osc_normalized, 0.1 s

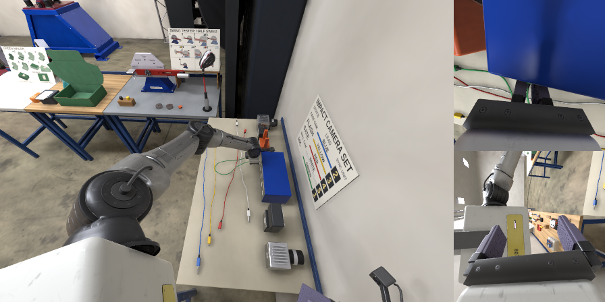R 306 -10 1274, -60 78 -19, 34 4 -94, 94. L 548 539 855, 26 7 -96, -41 -90 -18, 13. Base. Head 69 52. Camera 187 71 1664, 22 58 -78, 93 -36 0

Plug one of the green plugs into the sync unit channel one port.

[0.000, 0.000, 0.000, 0.000, 0.000, 0.000, -1.00, 0.010, -0.005, 0.000, 0.000, 0.000, 0.000, 1.00, 0.000, 0.000, 0.000, 0.000, 0.000]
